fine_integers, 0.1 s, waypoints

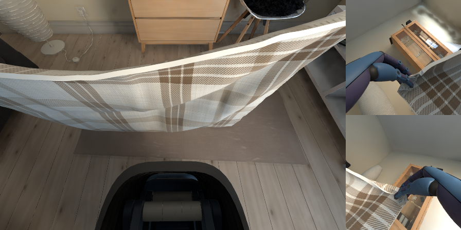R 541 -419 896, 56 71 -42, 26 33 91, 5, tips 16 33 145, 14 53 144, 5 54 143, -11 46 138. L 499 731 893, 73 -38 -57, -51 26 -82, 8, tips 13 -24 144, 23 -47 144, 8 -47 145, -10 -43 138. Camera 276 0 980, 42 -1 -91, -1 -100 1
54130,-41900,89576,7825,22545,14350,510,1555,3333,14456,1435,5329,14437,476,5358,14307,-1097,4610,13799,49932,73062,89321,-12617,20684,-10833,760,1331,-2433,14446,2290,-4673,14399,750,-4712,14471,-1021,-4298,13788

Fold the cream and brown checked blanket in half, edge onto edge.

49583,-41865,96340,7911,22570,14306,0,1747,6560,13848,1872,3020,13255,511,4244,13686,-1079,4552,13698,45755,73278,96106,-12393,19818,-11376,78,1677,-6092,13973,1714,-2409,13138,536,-3353,13606,-1016,-3910,13518
